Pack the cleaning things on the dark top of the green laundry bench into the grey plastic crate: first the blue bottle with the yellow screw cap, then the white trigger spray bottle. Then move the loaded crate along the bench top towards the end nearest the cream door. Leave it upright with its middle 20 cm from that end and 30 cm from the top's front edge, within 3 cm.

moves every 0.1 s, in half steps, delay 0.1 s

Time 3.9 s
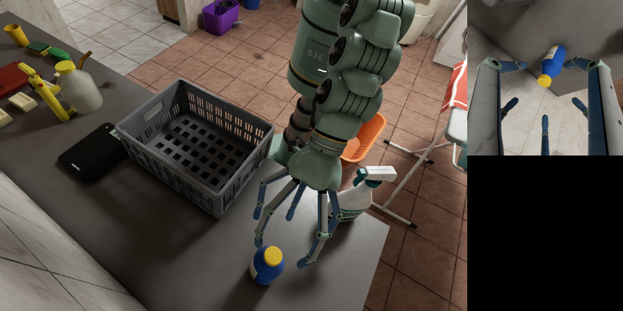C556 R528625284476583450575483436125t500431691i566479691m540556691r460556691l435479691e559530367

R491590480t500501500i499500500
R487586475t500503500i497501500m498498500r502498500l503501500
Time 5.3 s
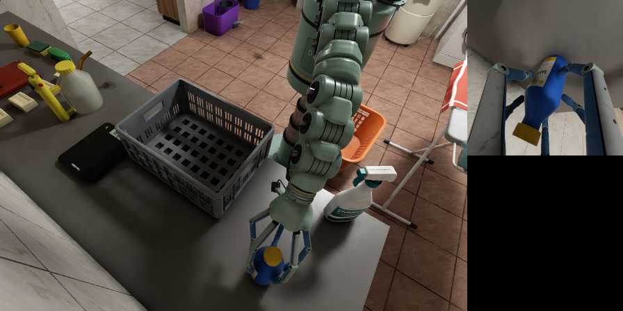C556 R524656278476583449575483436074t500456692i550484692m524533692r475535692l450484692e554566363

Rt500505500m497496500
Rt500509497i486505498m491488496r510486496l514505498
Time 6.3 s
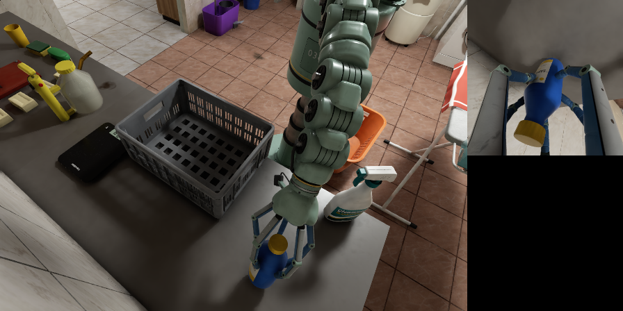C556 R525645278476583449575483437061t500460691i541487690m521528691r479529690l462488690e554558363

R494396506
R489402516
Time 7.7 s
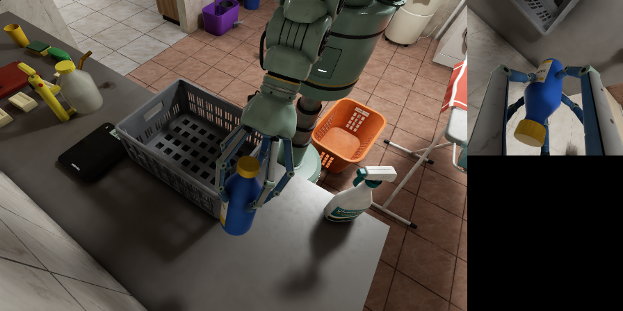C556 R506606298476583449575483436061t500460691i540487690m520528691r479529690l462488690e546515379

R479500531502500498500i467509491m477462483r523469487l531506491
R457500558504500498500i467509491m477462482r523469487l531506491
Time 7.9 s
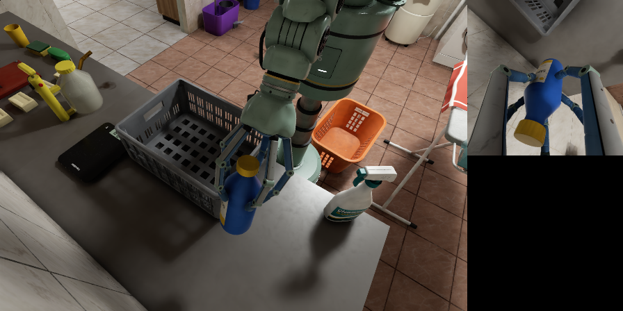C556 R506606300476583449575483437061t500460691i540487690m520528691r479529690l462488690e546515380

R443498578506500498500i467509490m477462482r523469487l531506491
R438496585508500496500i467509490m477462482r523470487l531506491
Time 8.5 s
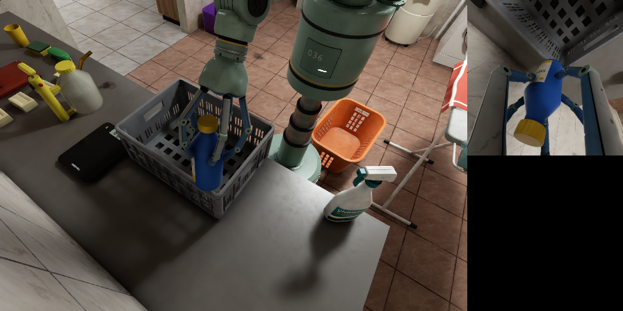C556 R486606326480587455575484435061t500460691i540487690m520528691r479529690l462488690e533508392

R432496589508500498500i467509490m478462482r523470487l531505491
R434496593508500496500i467509490m478462482r523470487l531505491
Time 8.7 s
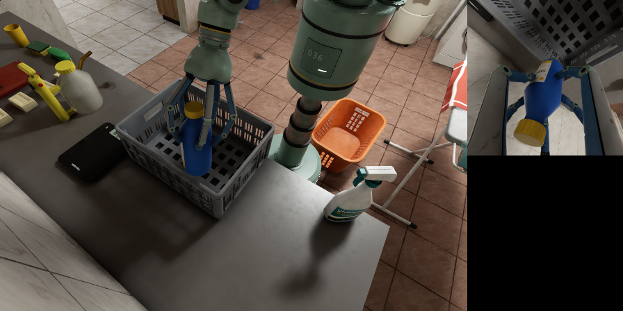C556 R479606336480588458574486435061t500460691i540487690m520528691r479529690l462488690e527507398

R436500591508500496500i467508490m478462482r523471487l531505491
R438502587508500498500t500534489i467508491m478462483r523471488l531505492
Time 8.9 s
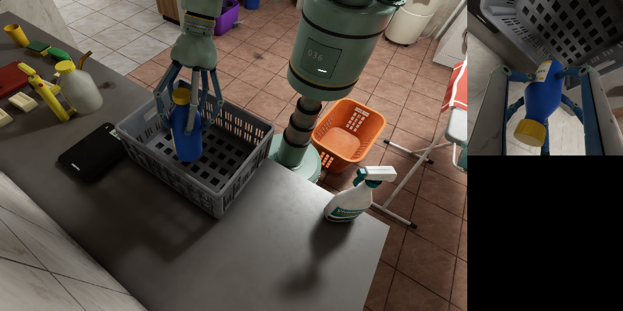C556 R472606346482590460574486435061t500460691i540487690m520528691r479529690l462488690e521506404

R436506585508500498500i467508491m478462483r522471488l531505492
R434514585506500498500i467508490m478462483r522471488l531505492
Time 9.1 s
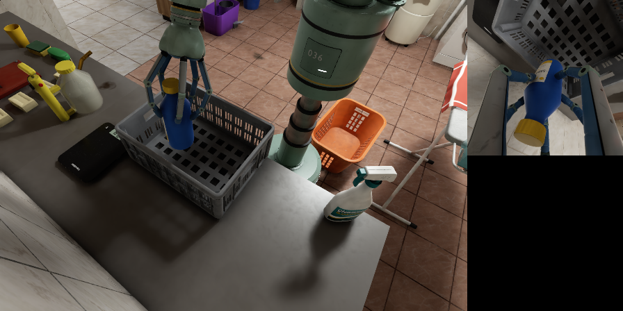C556 R465607355483591463574487434061t500460691i540487690m520528691r479529690l462488690e516507409

R439538577506502498500i467508490m479462483r522471488l531505492
R455564564506502498500i467508490m479462482r522471488l531505491
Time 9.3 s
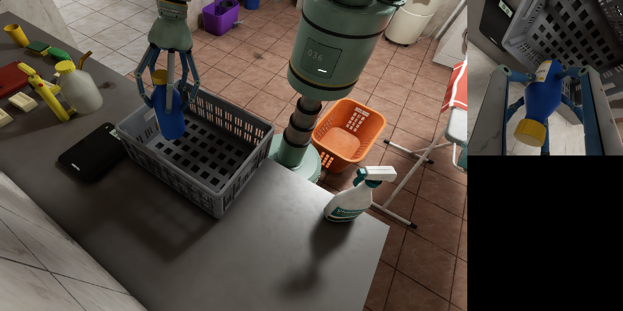C556 R458609364483592465574488434061t500460691i540487690m520528691r479529690l462488690e510508415

R478584541i466508490m479462482r522471488l531505491
R493594522i466508490m479462483r522471488l530504491
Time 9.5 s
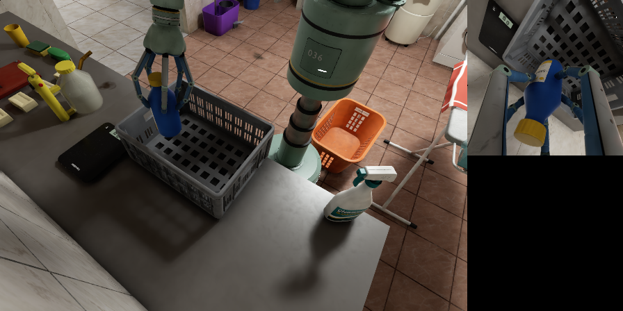C556 R454617370484593467574489434061t500460691i539487690m520528691r479529690l462488690e505514418

R502606508500500500500t500534488i466508490m479462483r522471488l531504491
R498606500i466508490m479462483r522471488l531504491
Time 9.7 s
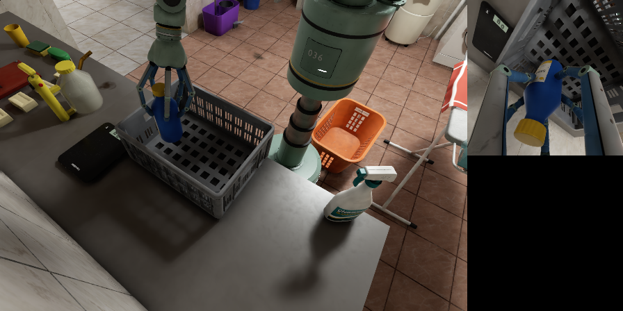C556 R453629372484593467574489434061t500460691i539487690m520528691r479529690l462488690e502521419

R502598494i466508490m479462483r522471488l531504491
R502580490i466508490m479462483r522472489l530504492
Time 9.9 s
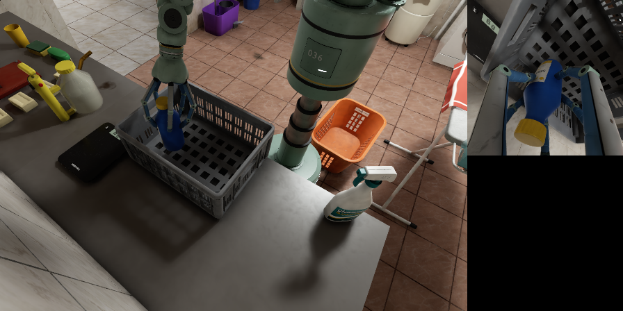C556 R453641372485593467574488434061t500460691i539487690m520528691r479529690l462488690e500530418

R504562492i466508490m479462483r522472489l530504492
R502546496t500526492i474506493m484471488r517478492l523503494
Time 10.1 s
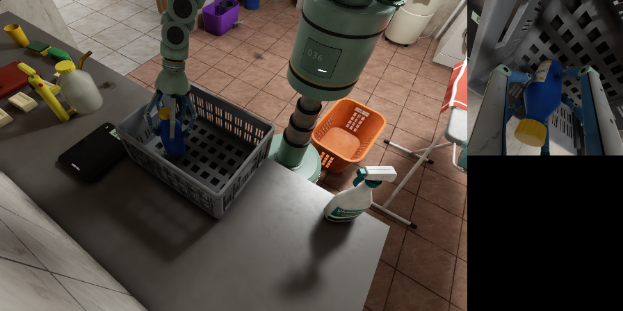C556 R453649371485593467574489434061t500460691i539487690m520528691r479529691l462488690e498538417

R502526500t500509498i491502498m494490497r506492498l508501498
R502510500t500499500i501500500m500501500r500501500l499500500
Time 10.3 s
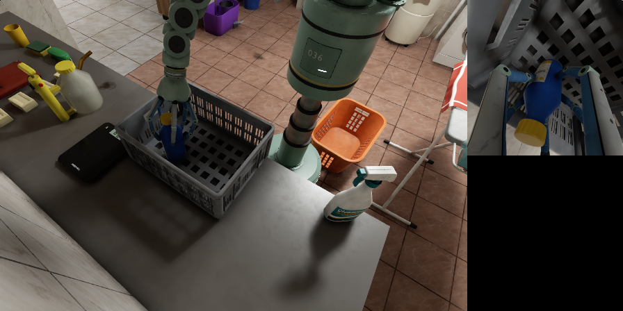C556 R453653371485593467574489434061t500460691i539487690m520528691r479529691l462488690e498542416

R500502500t500499500i501500500m501501500l499500500
Rt500499500i501500500m501501500r499501500l499500500
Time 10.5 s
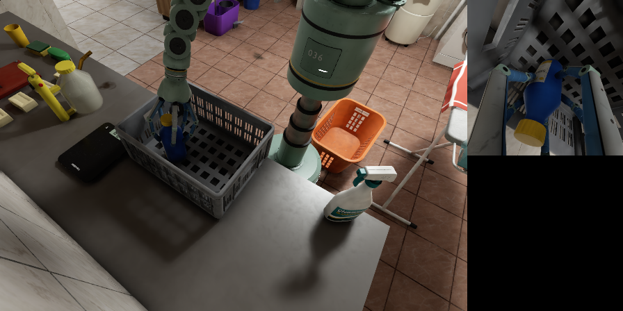C556 R453653371484593467574489434065t500458691i541487690m521529691r478531691l460487690e498543416

Rt500498500i502499500m501501500r499501500l499500500
Rt500495500i505498500m504506500r496505500l495498500
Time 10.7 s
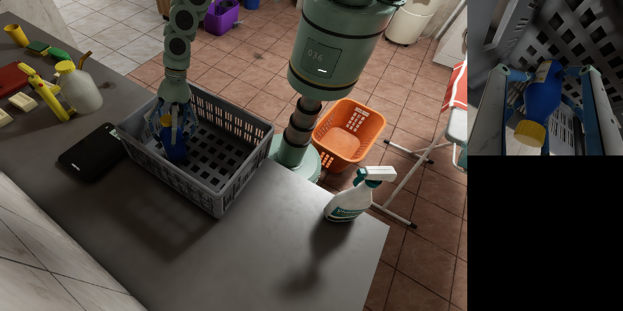C556 R453653371484593467574489434067t500458691i542487690m522530691r477532691l459487690e498543416

Rt500489500i511496501m509512500r491512500l488496501
Rt500486500i515495501m511515500r489515500l484495501
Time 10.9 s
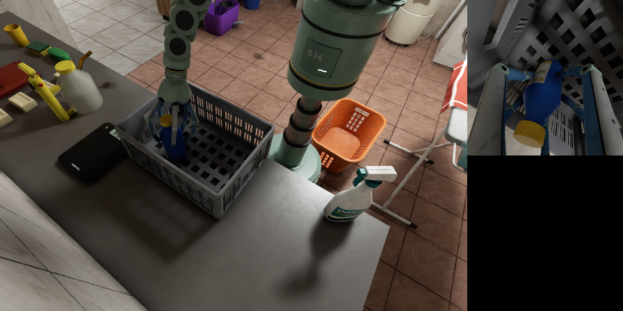C556 R453654371484593467574489434074t500454691i545485690m524533691r475535691l456486690e498543416

Rt500488500m509513500r491512500
Ri505498500l495498500
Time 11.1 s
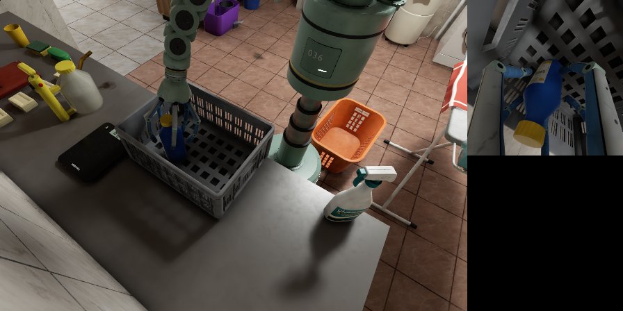C556 R453653371484593467574489434098t500444691i555482691m532544691r467545691l445482691e498543416

hold
R500496502t500498500i501500500m502502500r499502500l499500500
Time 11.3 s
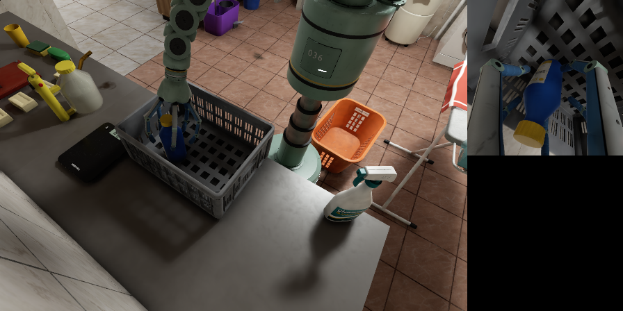C556 R453653371484593467574489434107t500440691i558481691m535548691r465549691l443481691e498543416

R502466508t500498500i502499500l498499500
R501432516t500498500m501502500
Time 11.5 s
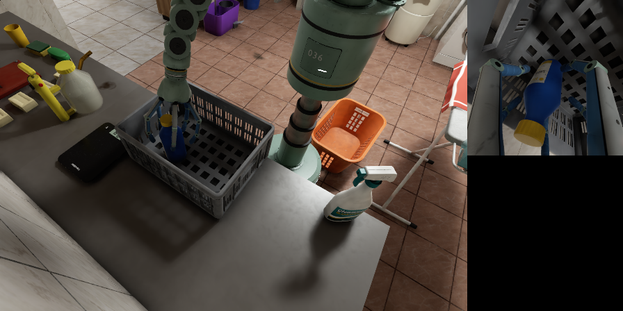C556 R453653371484593467574489434109t500439691i558481691m536549691r464549691l442481691e498543416

R503406518502500500500t500498500m501502500r499501500l498499500
R501392514504498498500
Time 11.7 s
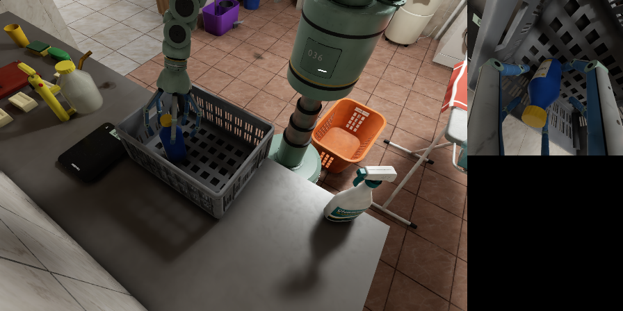C556 R454644373483593466574489434111t500438691i559481691m536550691r464550691l441481691e499536417

R512392509508496496500i501500500
R524396501508494494500
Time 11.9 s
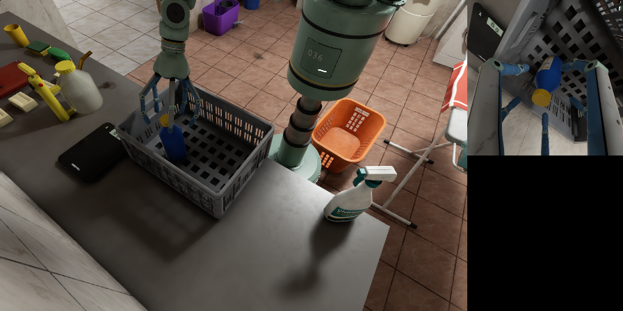C556 R454632375484593468574490434113t500437691i559481691m537551691r463550691l440481691e501527419

R553412486508494494500
R581434473508494494500
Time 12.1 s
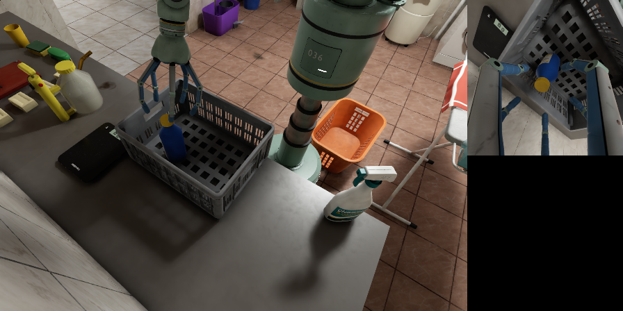C556 R457622375485594470576491435113t500437691i560481691m537551691r463551691l440481691e504517419

R598458460508496496500
R606480456510496494500
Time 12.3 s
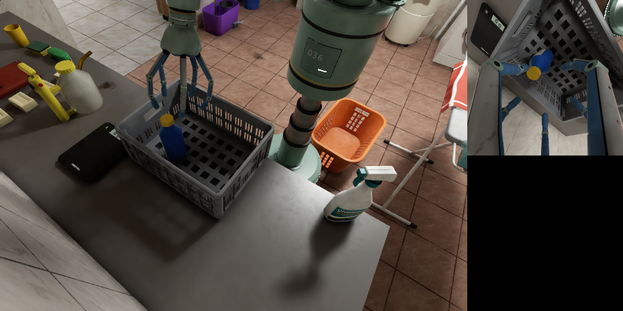C556 R467616372486595472577492436113t500437691i560481691m537551691r463551691l440481691e510509417

R602484452508496494500
R602488452508494494500
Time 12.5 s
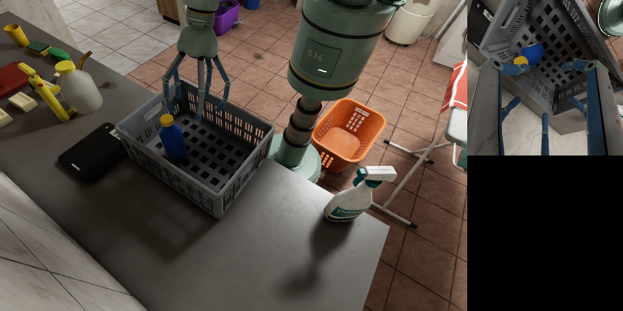C556 R478614367487596475577493437113t500437691i560481691m537551691r463551691l440481691e518505411

R600486450508494494500
R602486450508496494500e578484447
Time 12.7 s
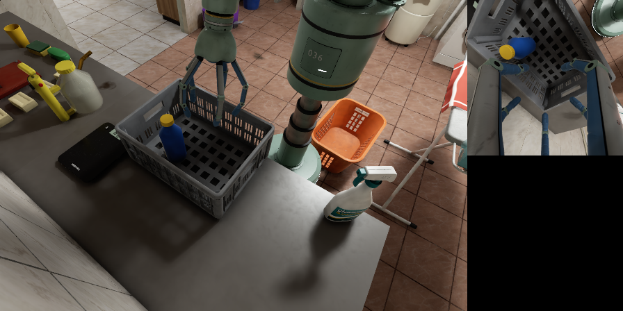C556 R489613362489597477578494438113t500437691i560481691m537551691r463551691l440481691e526502406

R602488456506496496500e582486453
R602486460506496496500
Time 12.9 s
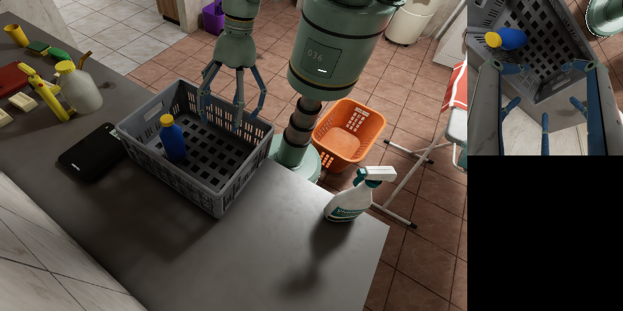C556 R500611357490597480579495439113t500437691i560481691m537551691r463551691l440481691e535500400

R602484460506496496500
R604484460506496496500
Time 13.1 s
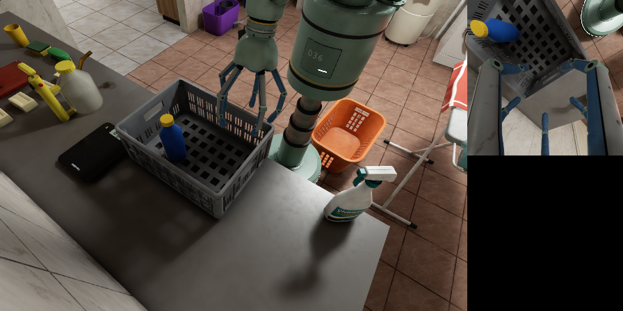C556 R511610353491598482580496440113t500437691i560481691m537551691r463551691l440481691e544498396

R602486458506496494500
R598488458506494494500
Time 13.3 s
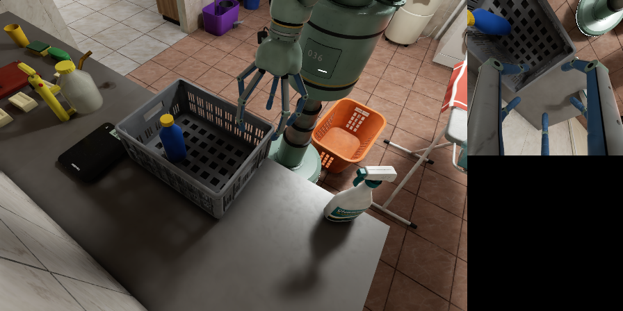C556 R523608349492598484580497441113t500437691i560481691m537551691r463551691l440481691e553497393

R594490458506494496500
R596488458506496496500
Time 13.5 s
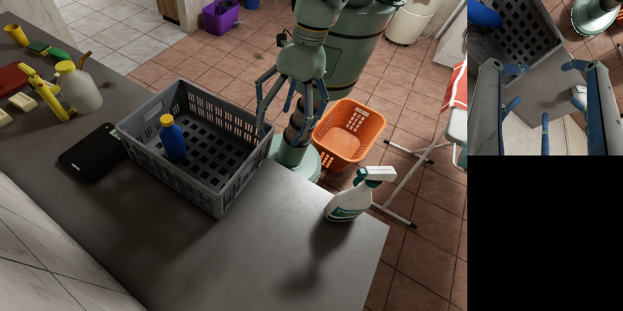C556 R533607345494599486582497442113t500437691i560481691m537551691r463551691l440481691e561496390

R600484456506496496500
R602484454506496494500
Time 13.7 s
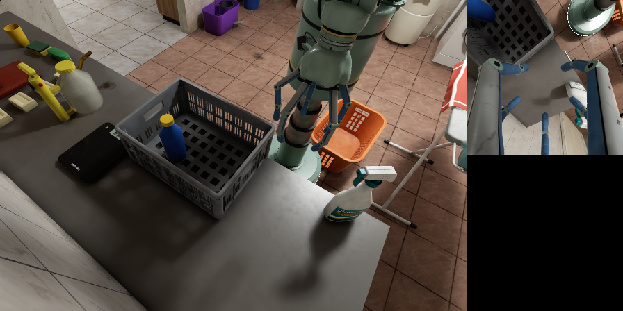C556 R544606341494599489582498443113t500437691i560481691m537551691r463551691l440481691e568497387

R604486452506496494500
R602490456506496494500
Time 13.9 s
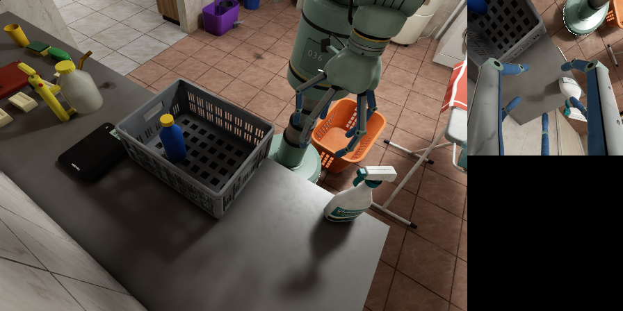C556 R555604336496599491583499444113t500437691i560481691m537551691r463551691l440481691e575497384

R600490456506496496500
R598490456506496496500
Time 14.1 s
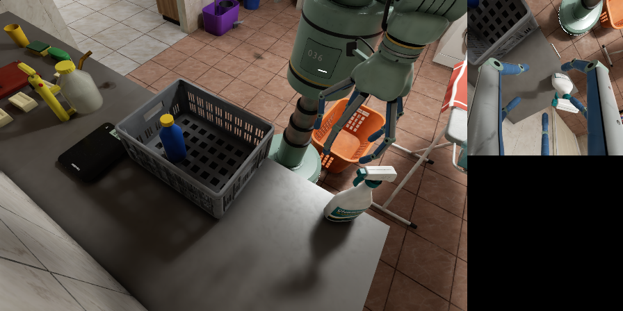C556 R566603332496600494584500445113t500437691i560481691m537551691r463551691l440481691e581498381

R600492456506496494500
R596496454504496494500
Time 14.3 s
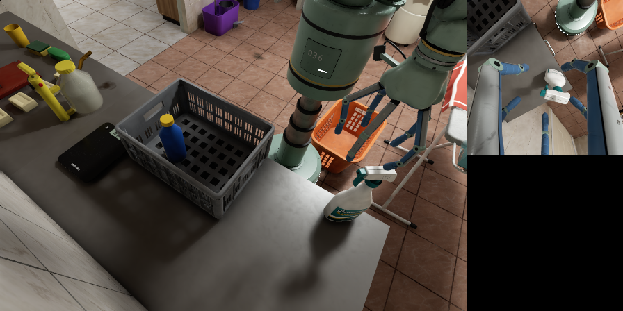C556 R577602328496600496585501447113t500437691i560481691m537551691r463551691l440481691e585501378

R572512461504496494500e498548464
R547528474504496494500e489552470
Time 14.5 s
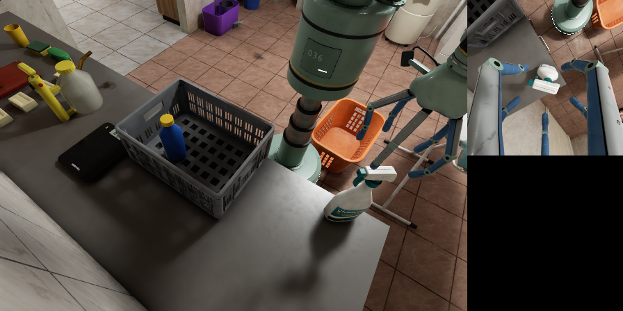C556 R587601323497600498585501448113t500437691i560481691m537551691r463551691l440481691e587504375

R521524487
R506510494
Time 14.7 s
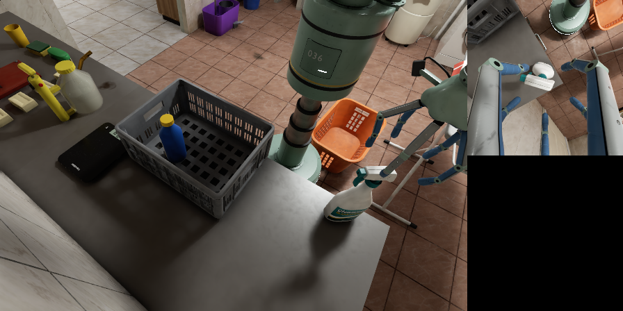C556 R591605321499600500586501449113t500437691i560481691m537551691r463551691l440481691e587510371

hold
hold
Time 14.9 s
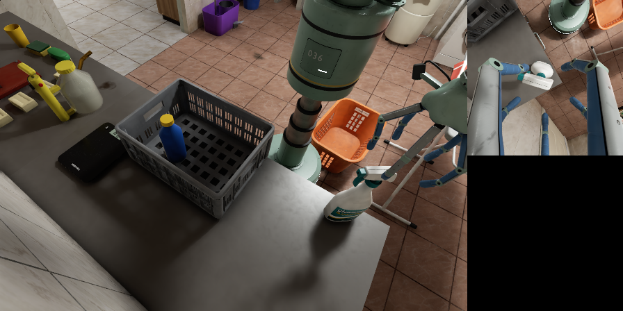C556 R592605321499600500586501449113t500437691i560481691m537551691r463551691l440481691e586511370

hold
hold
